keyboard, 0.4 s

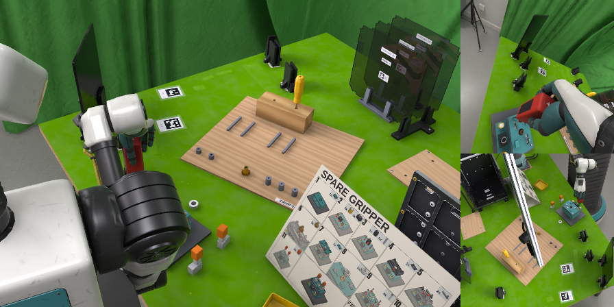R -214 813 927, 1 100 -1, -9 1 100, 36, tips 14 22 124, 21 72 126, 4 74 126, -12 62 121, -28 67 109. Base. Camera 1088, 2 66 75, 100 -3 0

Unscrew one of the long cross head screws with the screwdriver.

> r3 w1 x15
